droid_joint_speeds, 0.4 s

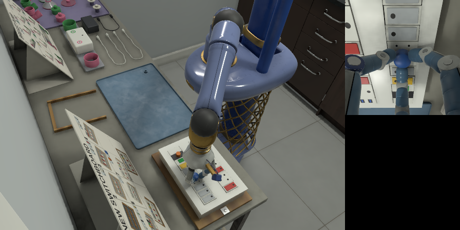R joints -50 54 -5 59 5 66 75, 467 450 82, 0 0 -100, 87 -49 0, 20, tips 0 -19 146, 16 9 146, -15 8 146. Torso joints 523. Base. Camera 815 844 927, -36 -57 -74, -87 49 5

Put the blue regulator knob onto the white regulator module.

[0.00, 0.02, 0.00, -0.01, 0.00, -0.01, 0.00, 0.96, 0.000, 0.000, 0.000, 0.000, 0.000, 0.000, 0.000, 0.000, 0.000, 0.000, 0.000, 0.000, 0.000]
